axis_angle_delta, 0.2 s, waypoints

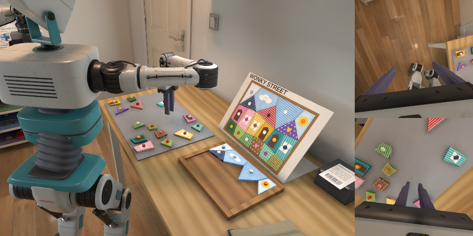R 344 -371 846, -2 0 -100, 93 -35 -1, 30. L 332 279 1046, 0 1 -100, 50 -87 0, 128. Base. Camera -713 -571 1451, 85 13 -52, 15 -99 0

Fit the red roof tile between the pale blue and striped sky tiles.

right position: 3.3 4.4 -0.1; rotation: 0.00 -0.06 1.00 8.0
left position: 0.0 0.0 -0.1; rotation: -0.96 0.13 0.27 0.1
base: 0.0 0.0 0.0
